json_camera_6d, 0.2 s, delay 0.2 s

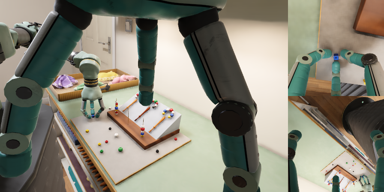R -9 32 142, -7 91 41, -79 -30 54, 142, tips 0 -82 147, 71 41 147, -71 41 147. L -242 87 806, -7 91 40, 98 14 -13, 22, tips 0 19 147, 16 -9 147, -16 -9 147. Base. Camera 448, 7 -91 -41
{"right": {"position": [-0.009, 0.032, 0.142], "rotation": [-0.615, 0.282, -0.736, -0.785, -0.302, 0.540], "gripper": 0.142, "thumb": [0.000, -0.082, 0.147], "index": [0.071, 0.041, 0.147], "middle": [-0.071, 0.041, 0.147]}, "left": {"position": [-0.242, 0.087, 0.806], "rotation": [0.176, -0.387, 0.905, 0.982, 0.136, -0.132], "gripper": 0.022, "thumb": [0.000, 0.019, 0.147], "index": [0.016, -0.009, 0.147], "middle": [-0.016, -0.009, 0.147]}, "base": [0.000, 0.000, 0.000]}

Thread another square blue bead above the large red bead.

{"right": {"position": [-0.009, 0.032, 0.142], "rotation": [-0.615, 0.283, -0.736, -0.785, -0.303, 0.540], "gripper": 0.142, "thumb": [0.000, -0.082, 0.147], "index": [0.071, 0.041, 0.147], "middle": [-0.071, 0.041, 0.147]}, "left": {"position": [-0.243, 0.088, 0.806], "rotation": [0.175, -0.387, 0.905, 0.982, 0.135, -0.132], "gripper": 0.012, "thumb": [0.000, 0.014, 0.147], "index": [0.012, -0.007, 0.147], "middle": [-0.012, -0.007, 0.147]}, "base": [0.000, 0.000, 0.000]}
